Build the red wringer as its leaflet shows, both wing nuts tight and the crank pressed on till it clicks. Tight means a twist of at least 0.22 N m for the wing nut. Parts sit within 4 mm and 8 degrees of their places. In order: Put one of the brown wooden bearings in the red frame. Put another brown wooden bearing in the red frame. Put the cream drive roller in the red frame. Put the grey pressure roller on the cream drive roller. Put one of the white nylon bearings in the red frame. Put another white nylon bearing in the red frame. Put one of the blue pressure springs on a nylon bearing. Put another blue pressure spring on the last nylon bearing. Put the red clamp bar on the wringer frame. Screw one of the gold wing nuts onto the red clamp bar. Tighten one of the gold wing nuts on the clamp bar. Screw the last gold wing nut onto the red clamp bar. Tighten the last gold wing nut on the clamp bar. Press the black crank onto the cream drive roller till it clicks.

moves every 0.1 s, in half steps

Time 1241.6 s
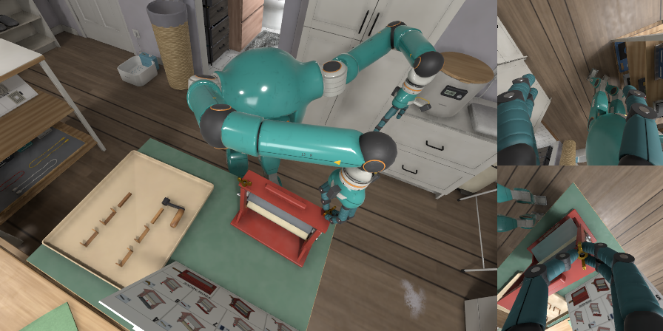C554 R558636315500600500544500410005t500489645i512510646m488512647e490591341 L637650415500600500425500434126t500575645i512426647m488426647e645604488

R501498498500600500500t500516492i500491496m500484493e503484509
R500498500500562500500t500515493m500485494
Rt500517491i500490495m500483492
Rt500516492i500491496m500484493
R498498499500500500500t500515493m500485493
Rt500512494i500493497m500488495
Rt500504498i500498499m500496498
Rt500499500i500501500m500501500
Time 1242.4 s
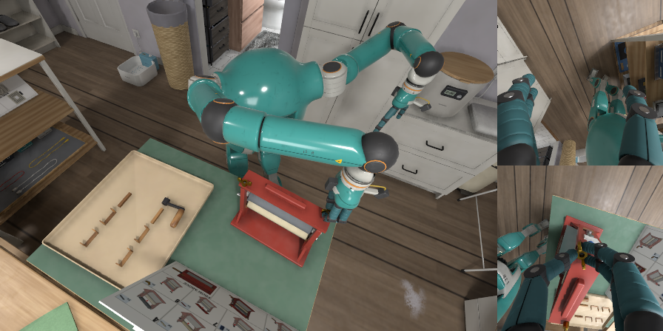C554 R559636315500600500488500401008t500487645i512510646m488513647e490589342 L637650415500600500425500434126t500575645i512426647m488426647e645605488

Rt500498500i500502500m500502500
Rt500498500i500503500m500503500
Rt500497500i500504500m500504500
Rt500488500i500514500m500511500
Rt500480500i500521500m500518500
R502500501
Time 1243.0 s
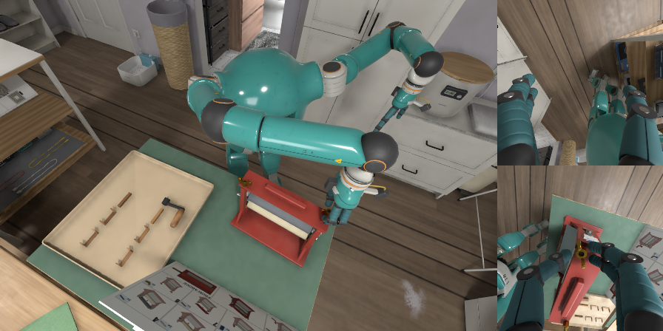C554 R558636315500600500488500401031t500475646i512523646m488524647e490588342 L637650415500600500425500434126t500575645i512426647m488426647e645605488

hold
hold
hold
hold
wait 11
R497500501500456500500
